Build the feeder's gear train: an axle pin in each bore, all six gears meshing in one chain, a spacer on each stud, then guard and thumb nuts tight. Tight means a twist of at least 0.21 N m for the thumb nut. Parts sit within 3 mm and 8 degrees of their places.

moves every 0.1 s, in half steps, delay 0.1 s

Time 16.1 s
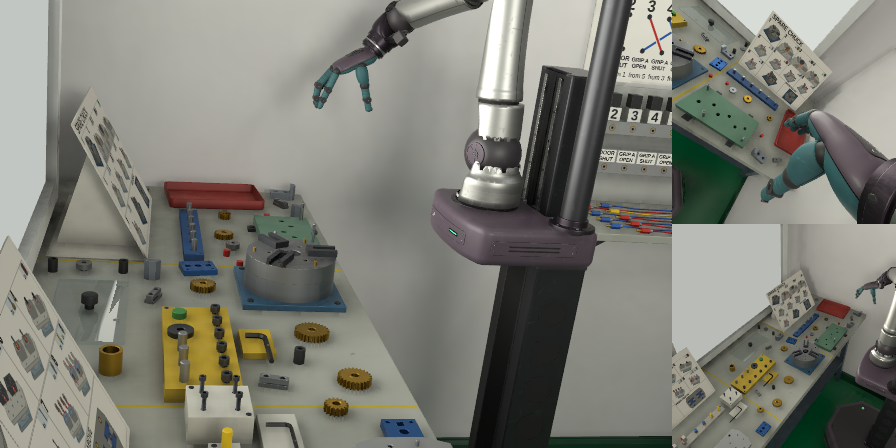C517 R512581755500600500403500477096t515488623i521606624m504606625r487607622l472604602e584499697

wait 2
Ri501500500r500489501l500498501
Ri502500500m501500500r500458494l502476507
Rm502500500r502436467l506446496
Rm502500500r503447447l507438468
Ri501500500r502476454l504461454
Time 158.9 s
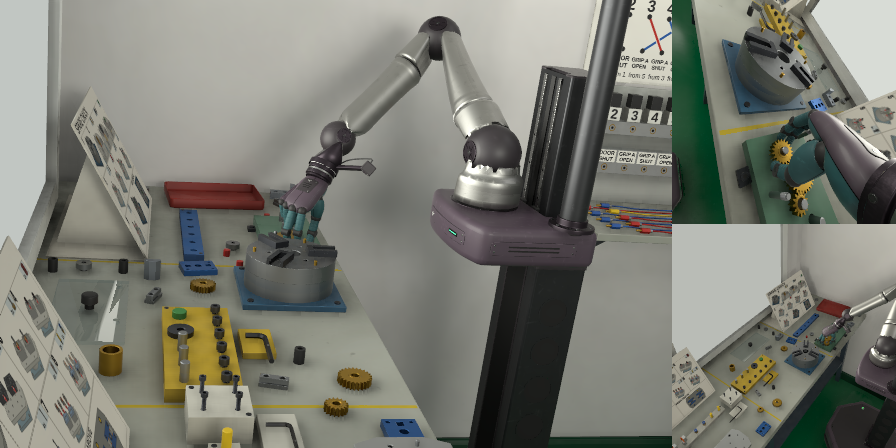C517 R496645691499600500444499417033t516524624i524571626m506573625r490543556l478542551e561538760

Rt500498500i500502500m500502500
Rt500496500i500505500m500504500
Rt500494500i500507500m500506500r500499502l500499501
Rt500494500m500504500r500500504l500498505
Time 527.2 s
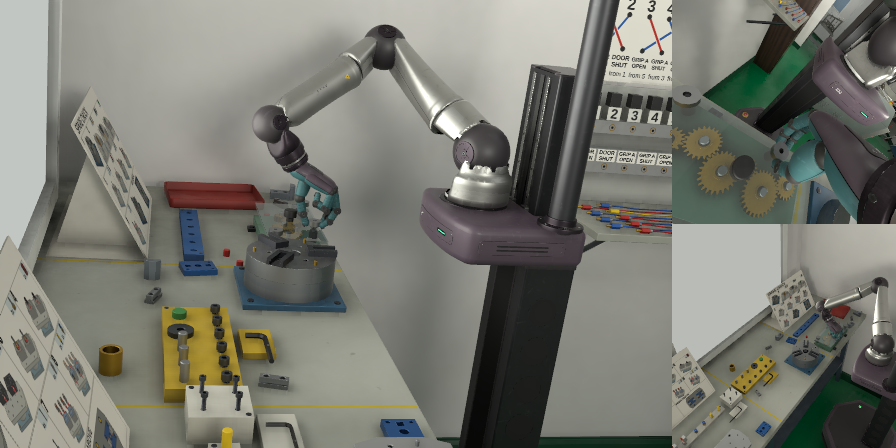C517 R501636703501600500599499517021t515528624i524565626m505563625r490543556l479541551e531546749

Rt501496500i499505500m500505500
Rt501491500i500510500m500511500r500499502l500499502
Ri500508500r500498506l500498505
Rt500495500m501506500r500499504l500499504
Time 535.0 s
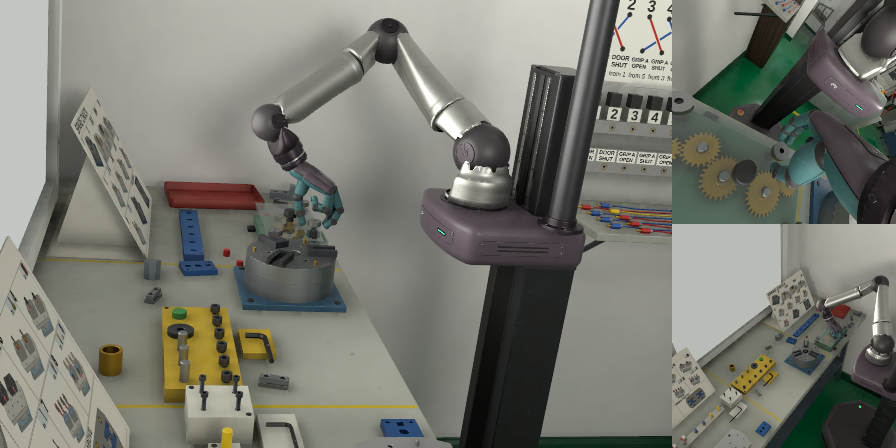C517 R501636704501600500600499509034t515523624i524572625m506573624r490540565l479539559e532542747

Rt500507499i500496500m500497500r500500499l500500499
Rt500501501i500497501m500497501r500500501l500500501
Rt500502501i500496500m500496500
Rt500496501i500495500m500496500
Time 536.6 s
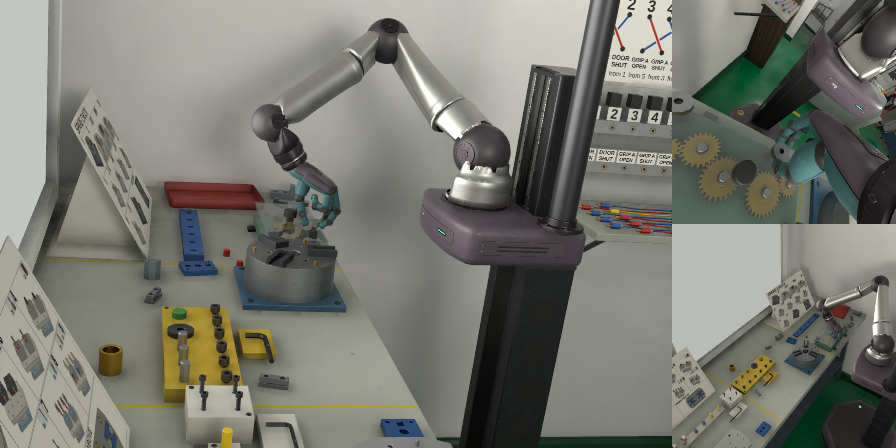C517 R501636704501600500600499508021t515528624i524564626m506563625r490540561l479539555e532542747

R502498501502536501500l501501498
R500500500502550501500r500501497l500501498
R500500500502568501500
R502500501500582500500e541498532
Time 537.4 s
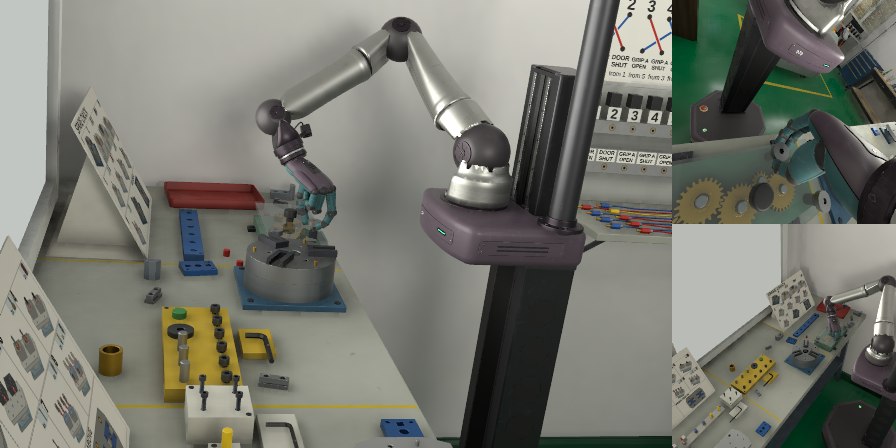C517 R501636704501600500585499448021t514528624i524564626m506563625r490541557l478541552e540540753

R502498501499598502500
R503498503499598502500
R503498503502598501500
R503500503500598500500
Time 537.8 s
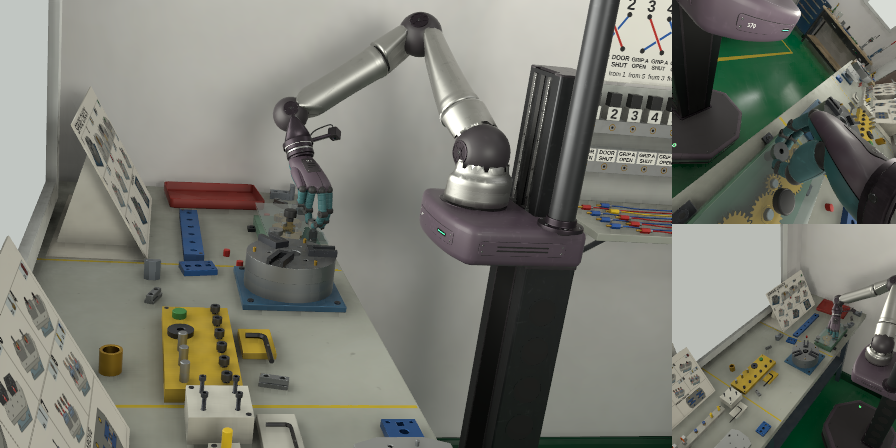C517 R501636704501600500547500412020t515528624i525564626m506563625r490542556l478542551e552536756

R503500503500596500500
R504498501500596500500
R504498501502596501500
R504498501502598501500
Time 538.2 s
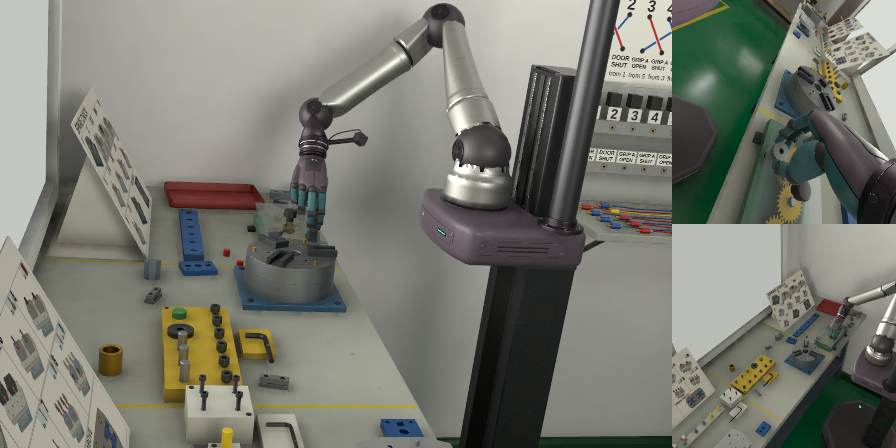C517 R501636704501600500495500400020t514528624i525564626m506563625r490542556l478542551e563530755

R504498501502598501500
R504498501500598500500t505519494i497487495r499501499
R506498499500598500500
R506500499502596501500
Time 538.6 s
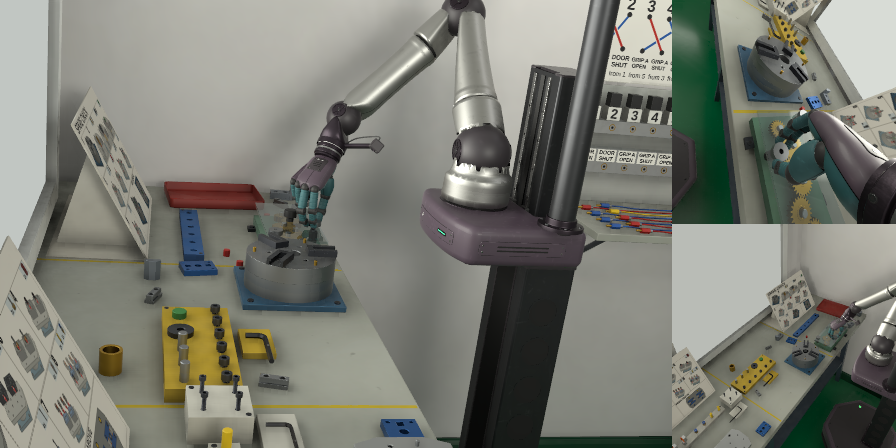C517 R501636704501600500444501417020t514528624i524564626m506563625r490542556l478542551e572522749

R506498499502596501500
R506498499502596501500
R507498498500596500500
R505500497500596500500
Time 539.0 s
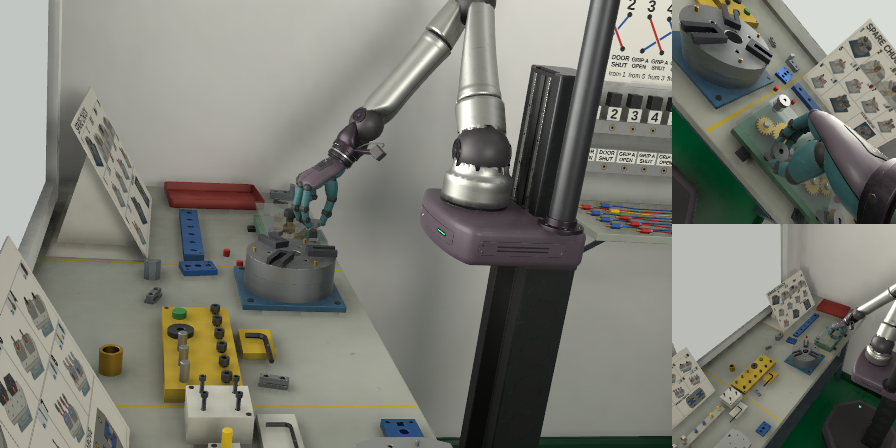C517 R501636704501600500410501457020t516527624i524564625m506562625r490543556l478542551e574515740

R505500497502598501500e450460410
R505498497503598500500e443468412
R505498497503598500500t503519494i498488496m500494497
R504498498503596500500
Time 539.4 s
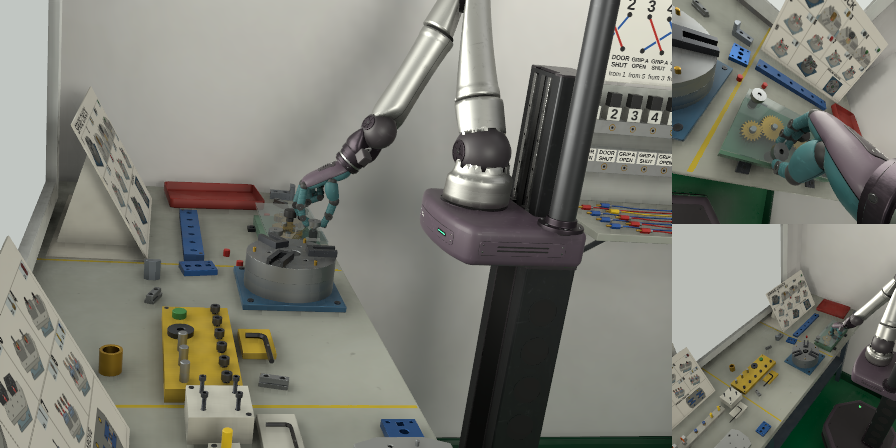C517 R501636704500600499401500510020t515527624i523563625m506562625r490543556l478542551e567508727

R503498497501596498500
R503498497501596498500e433510471
R503498497501596498500e429518483
R504498495501596498500e427526491
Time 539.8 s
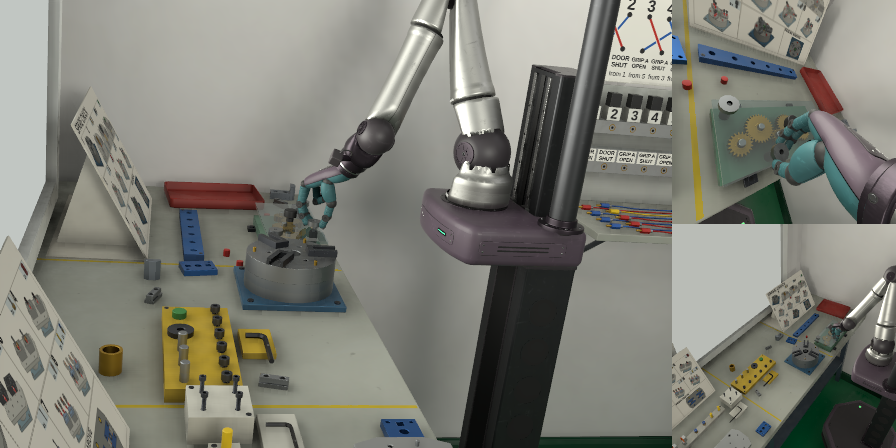C517 R502636704500600499424500565020t514527624i523563625m506562624r490543556l478542551e554508719

R504498495501596498500
R504498495501596498500
R501498496501596498500
R501498496501596498500
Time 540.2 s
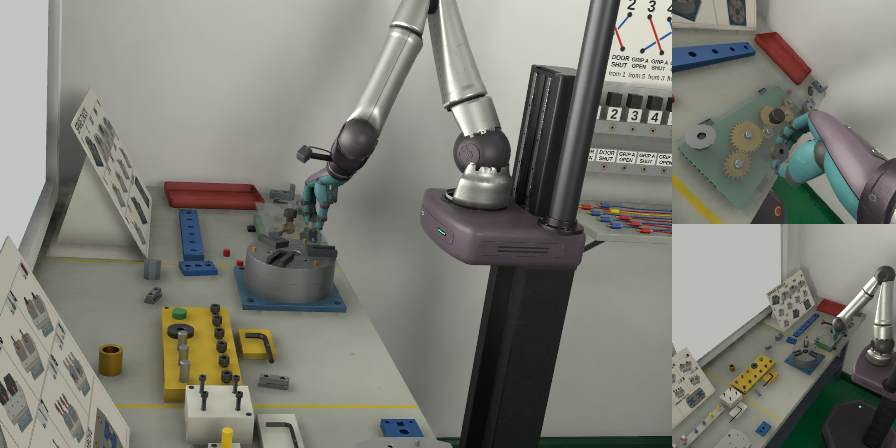C517 R502636704500600500462500592020t514527624i523563625m506562624r490543556l478542551e546511718

R501498496501598498500
R501498496501598498500
R500498497501596498500e455534510
R500498497500596500500e463532513
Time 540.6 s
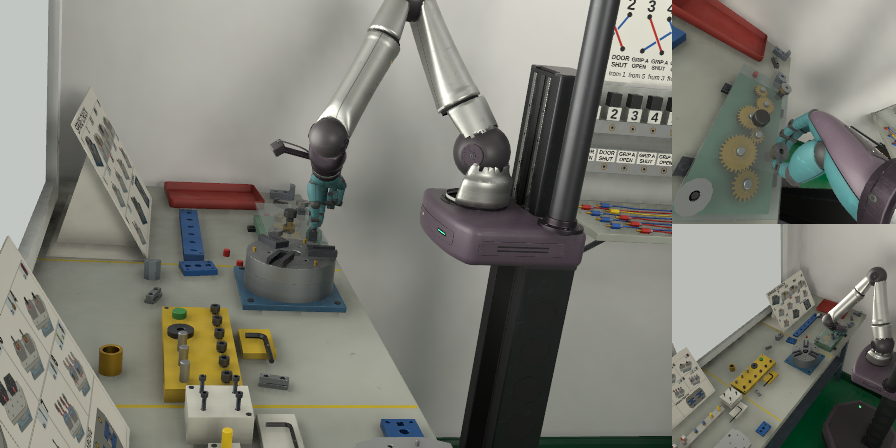C517 R502636704500600500515500599020t514528624i523563625m506563624r490543556l478542551e537516717

R500496497500596500500e470530517
R500496497500596500500
R498498499500598500500
R498498499500596500500
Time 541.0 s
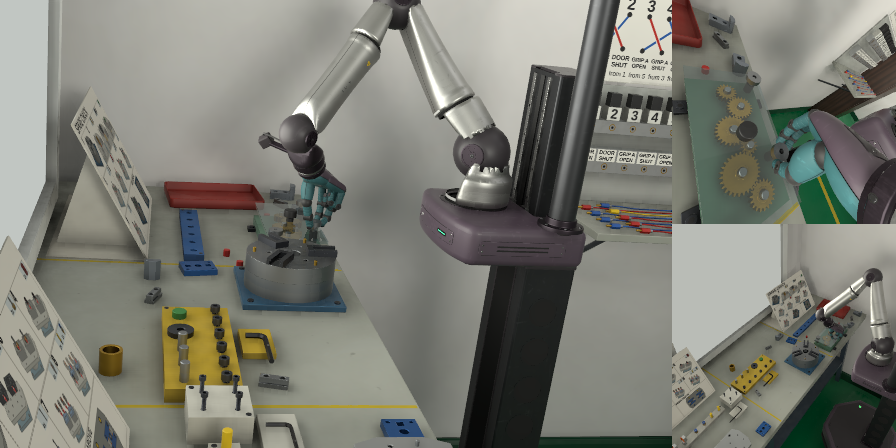C517 R502636703501600501568499573020t514528624i523564625m506563624r490543556l478542551e531522720

R498498499500588500500
R500496500500576500500
R500498500500562500500
R500496500499548502500
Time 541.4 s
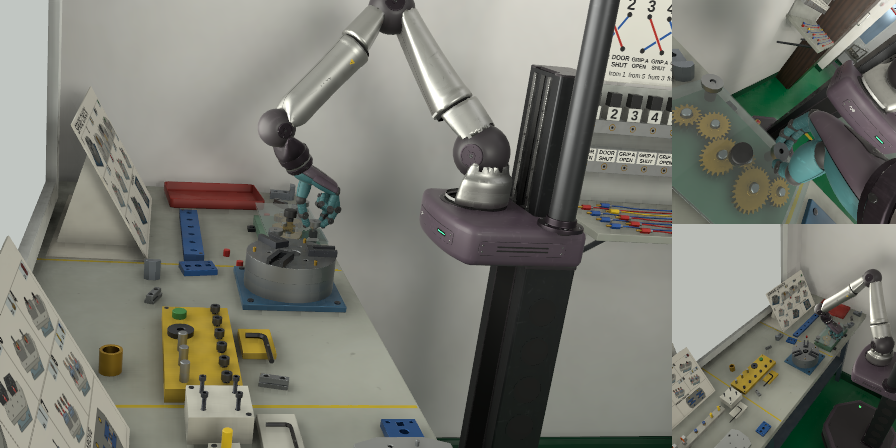C517 R502636703501600501593499538020t515528624i523564625m506563624r490543556l478542551e530524723

R500496500499530502500
Rt504515496i499489497m500495498
Rt501506499i500496499m500498500
Rt500499500i500501500m500501500
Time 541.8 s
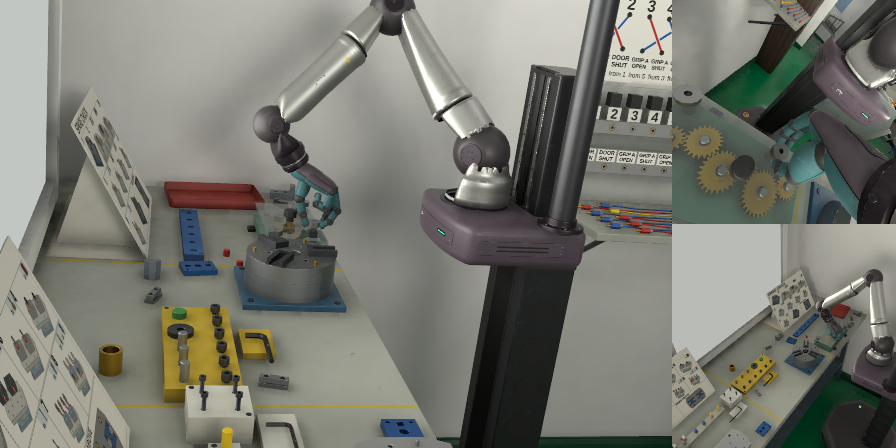C517 R501636703501600500598499518020t515528624i523564625m506563624r490543556l478542551e530524725

Rt500497500i499503500m500503500
Rt500495500i499504500m500505500
Rt500490500i500510500m500511500r500499502l500499501
Rt500493500r500498506l501498505
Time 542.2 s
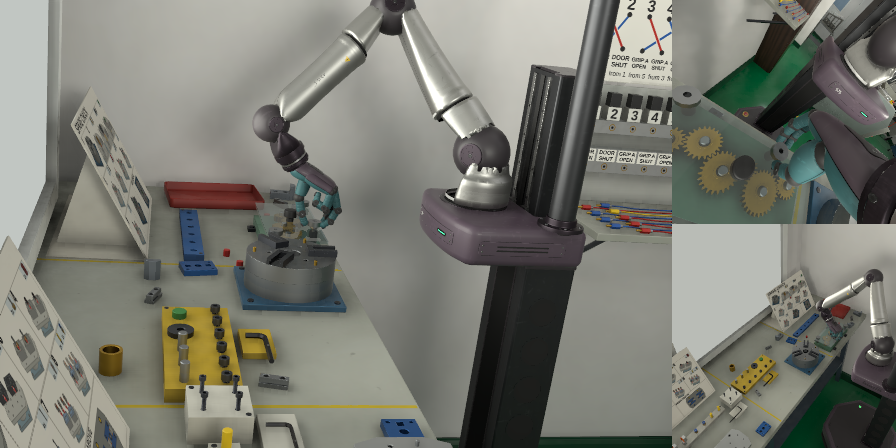C517 R501636703501600500599499517026t515525624i523567626m506566625r490543556l478542551e531524725

Rm500506500r500499505l500498504
Ri500501499r500499503l501498506
Rr501498504
Rl501499504
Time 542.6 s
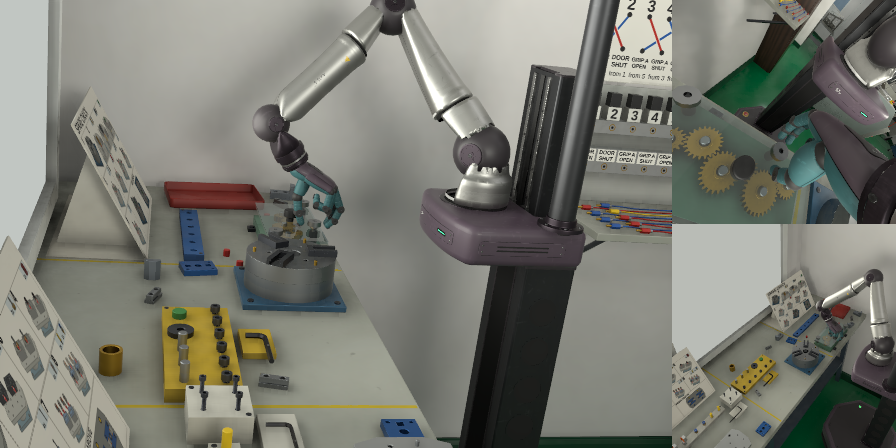C517 R501636703501600500599500517042t515518624i524575625m506575625r490541561l478539556e531524725

hold
Rr500500502
hold
hold
R502500501500490500500r500501501
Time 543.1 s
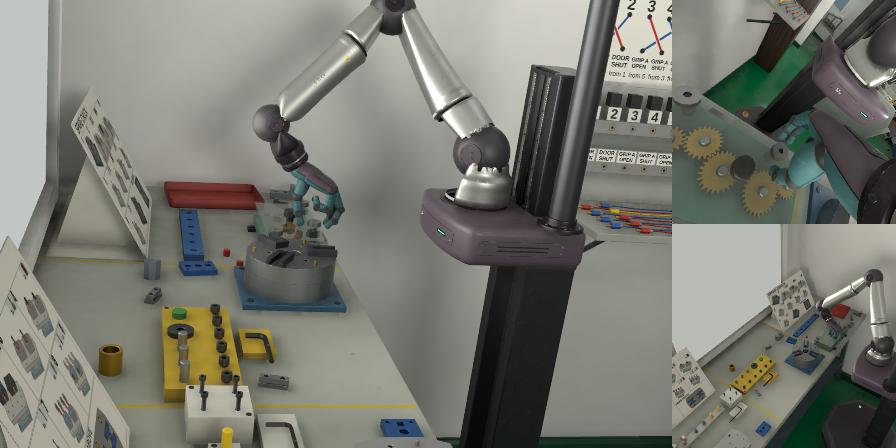C517 R501636703501600500599499517042t515518624i524575625m506575625r490539565l479539559e531524725

R502500501500476500500
R503500500500458500500
R503498500500442500500
R501498498500424500500
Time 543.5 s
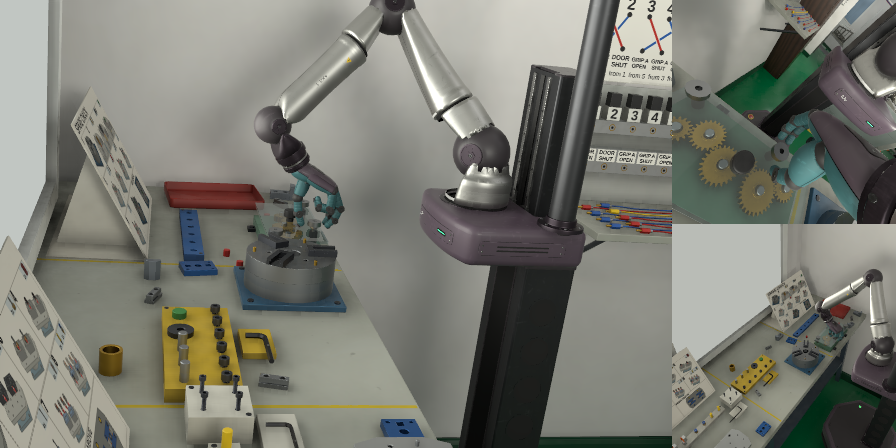C517 R501636704501600500595499531042t515518624i524575625m506575625r491540566l479539559e530524724

R501498498500408500500
R503500500500394500500
R503500500500382500500
R503498500500376500500e531470484
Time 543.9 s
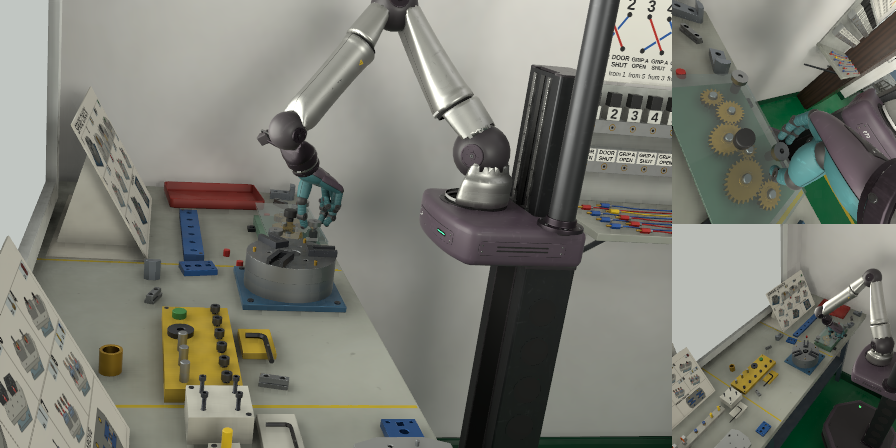C517 R501636703501600500561500580042t515518624i524575625m506575625r491540566l479539559e532521719

R503498500500374500500
R503498500500374500500
R503498500500374500500
R504498501500372500500
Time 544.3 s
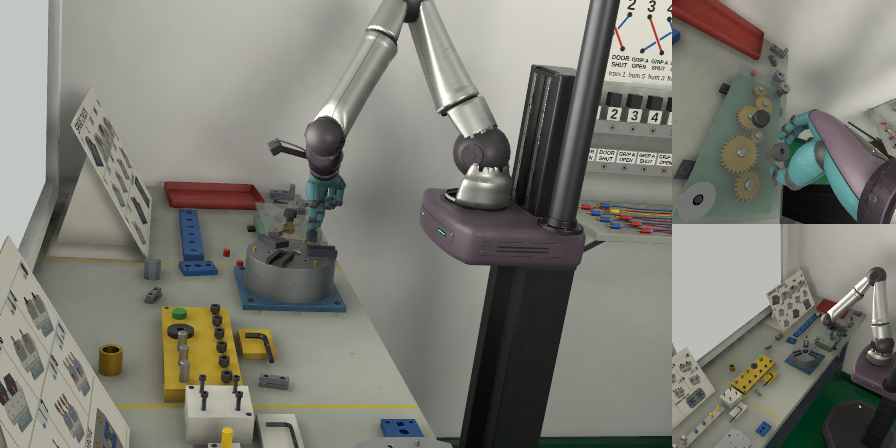C517 R501636703501600500494500600042t515518624i524575625m506575625r491540566l479539559e539515718

R504498501500372500500e586458503
R504498501499372502500e593462507
R504498501499374502500e595466511
R504500501499374502500e594474515
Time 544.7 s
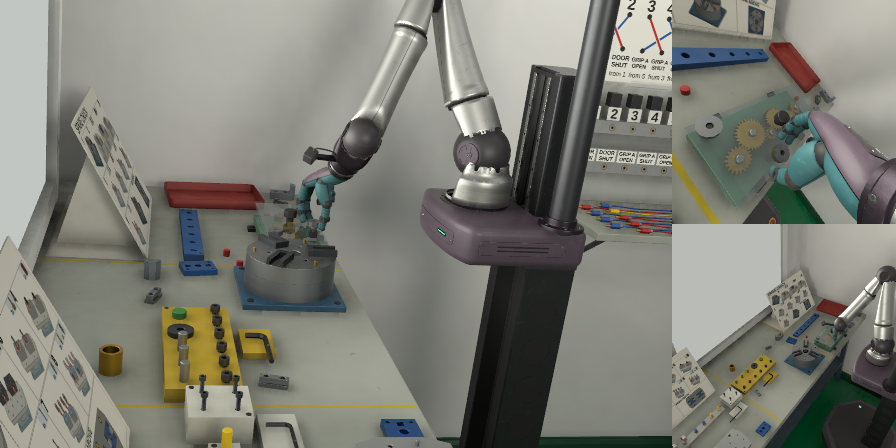C517 R501636704501600500436500577042t515518624i524575625m506575625r491540566l479539559e549510718

R506500499500374500500e588486534
R507500501498372499500e584504562
R507502501498372499500e580524595
R505502504498372499500
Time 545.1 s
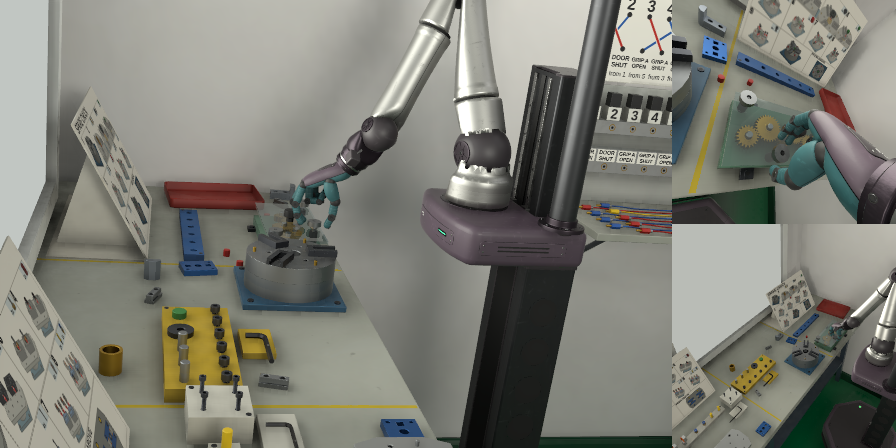C517 R501636703501600501401501517042t515518624i524575625m506574625r491540566l479539559e564507722

R503500505497374500500
R501498508499374502500
R500498510499374502500
R498498509497374500500e493576593
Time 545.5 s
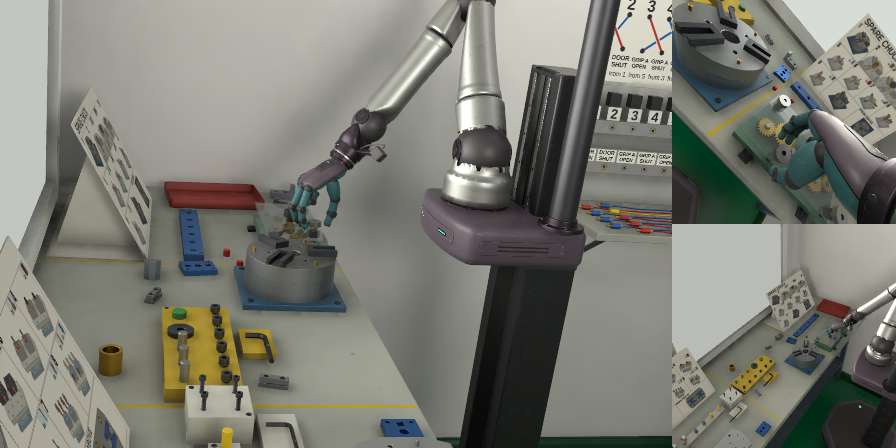C517 R502636703501600501420501440042t515518624i524575625m506575625r491540566l479539559e574517744

R498500506497374500500e468574577
R497500503497374500500e445572563
R497500503497374500500
R497498503498374499500
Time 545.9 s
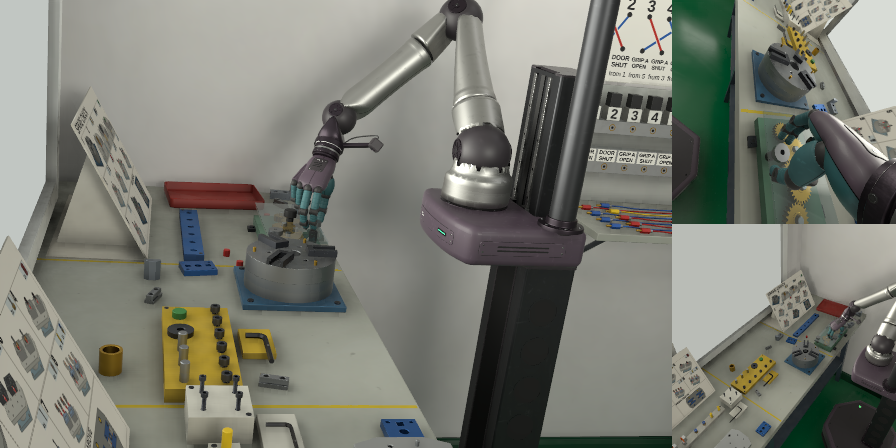C517 R502636704500600501470500405042t515518624i524575625m506575625r491540566l479539559e571526753

R497498500498372499500
R498498499500372497500
R497500497500374497500
R497500497500374497500
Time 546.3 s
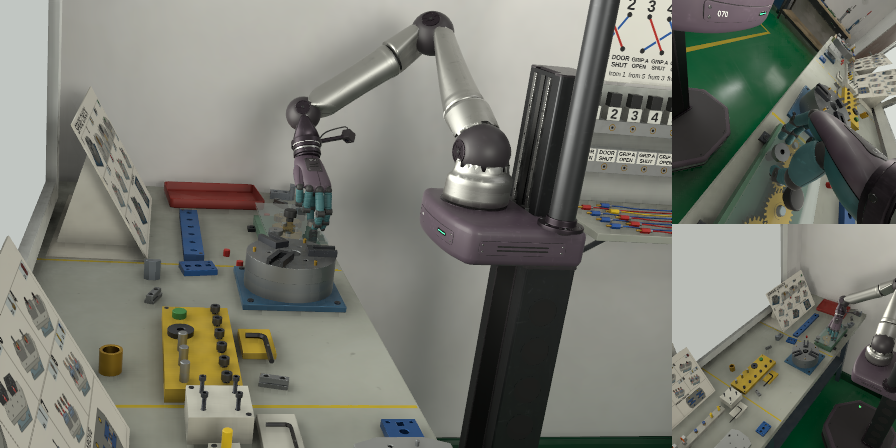C517 R502636704500600500548500412042t515518624i524575625m506575625r491540566l479539559e553538757

R498500496500374497500
R500498497500380500500
R501498496500388500500
R501498496500402500500
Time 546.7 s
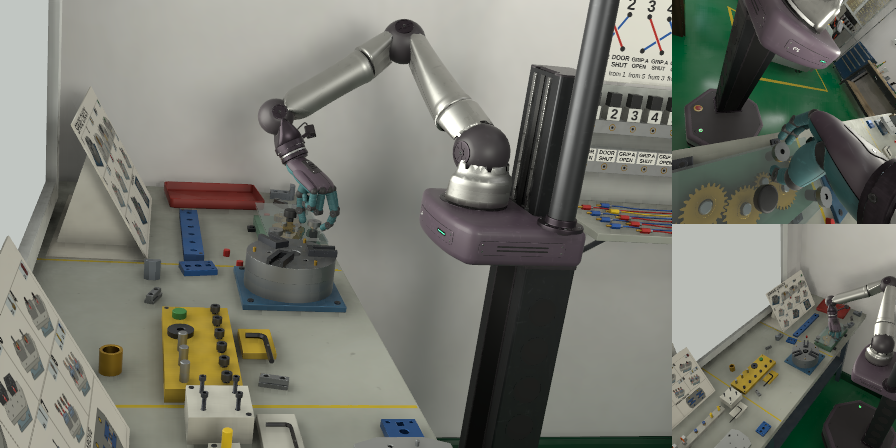C517 R501636704500600500592500462042t515518624i524575625m506575625r491540566l479539559e539542753

R501498496501416498500e452512470
R500498497501436498500
R501498498501452498500
R501500498500470500500
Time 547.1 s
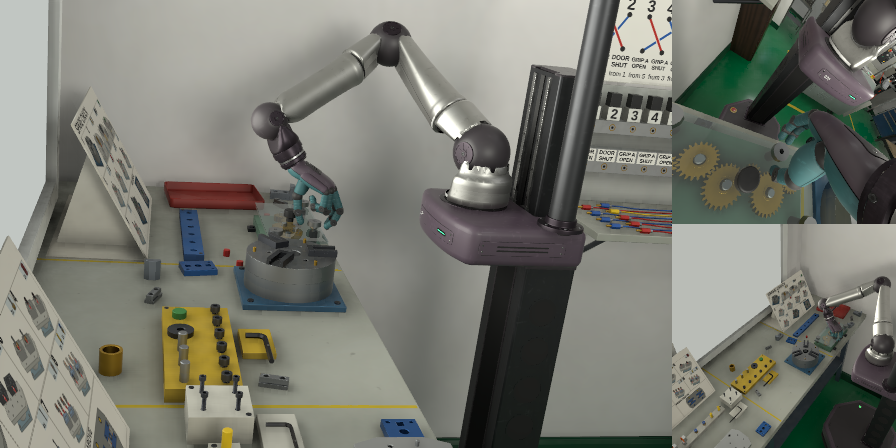C517 R501636704501600500600499499042t515518624i524575625m506575625r491540566l479539559e533544750

hold
R503502500
hold
hold
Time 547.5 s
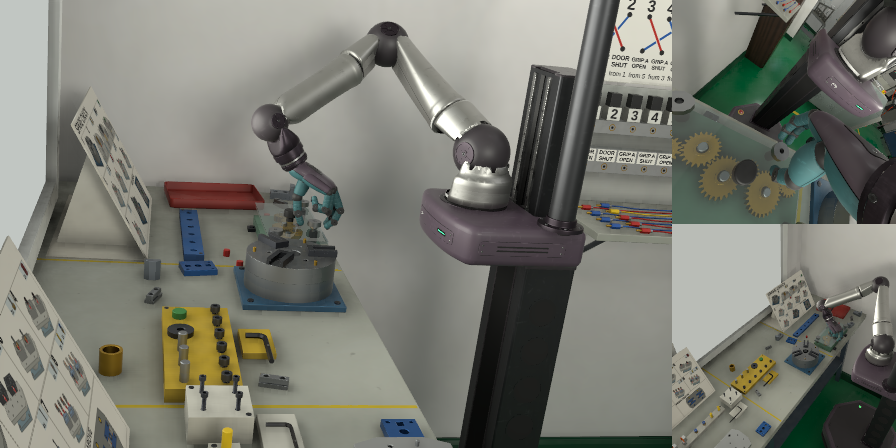C517 R501636704501600500600499509042t515518624i524575625m506575625r491540566l479539559e532544748

Rt500504500i500497500m500497500
Rt501505500i500499500m500498500
Rt500504500i500497500m500497500
Rt501506499m500497499r499500499
Rt500500501m500499500r499500500
